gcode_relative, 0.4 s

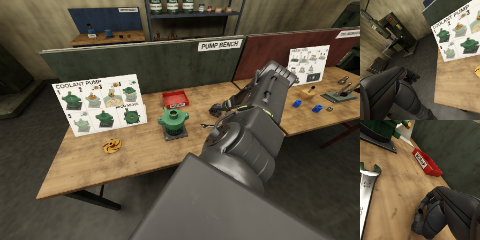R 237 -685 -1, 7 -1 -100, 99 -11 7, 6, tips 15 25 90, 15 50 92, 5 38 53, -9 36 47, -18 35 42. L 559 102 305, 0 0 -100, -100 0 0, 81, tips 13 10 103, 18 -89 104, 3 -90 105, -11 -90 102, -24 -88 86. Base. Head -56 48. Camera 97 -68 598, 38 -56 -74, -83 -56 0

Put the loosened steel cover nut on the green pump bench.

T1 G91 G1 X0.0 Y0.0 Z0.0 A0.0 B0.0 C0.0 S0.0
